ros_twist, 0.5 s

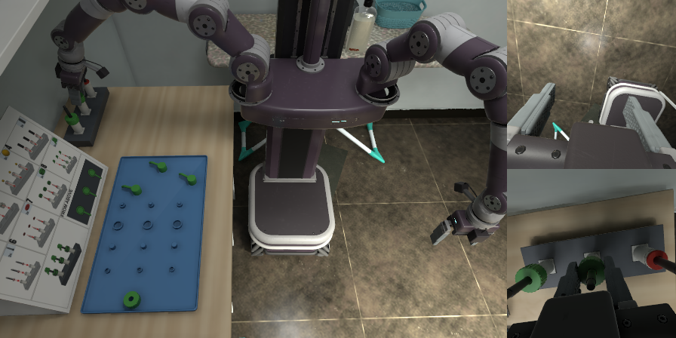R 29 -746 899, 1 -28 -96, -100 -7 1, 34. L 451 371 777, 0 0 -100, 0 -100 0, 94. Base. Camera 839 -182 1633, -59 0 -81, -1 100 1

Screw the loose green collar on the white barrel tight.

right_twist: {linear: {x: 0.002, y: -0.001, z: 0.000}, angular: {x: 0.01, y: 0.00, z: -1.51}}
right_gripper: {position: 0.028}
left_twist: {linear: {x: 0.000, y: 0.000, z: 0.000}, angular: {x: 0.00, y: 0.00, z: 0.00}}
left_gripper: {position: 0.094}
cmd_vel: {linear: {x: 0.000, y: 0.000}, angular: {z: 0.000}}
